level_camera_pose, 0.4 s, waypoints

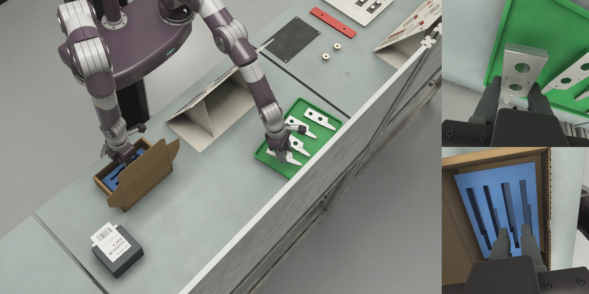R -271 1482 765, 5 100 -5, -75 7 66, 19. L 288 1508 823, 35 92 -20, 41 4 91, 41. Base. Camera 1578, 3 87 49, 100 -4 0
R432871441505600495425507566019 L572877456535592480541504591041 B500500500

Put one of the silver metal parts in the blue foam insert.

R440842438532591475418540541019 L557866454516598487502513599030
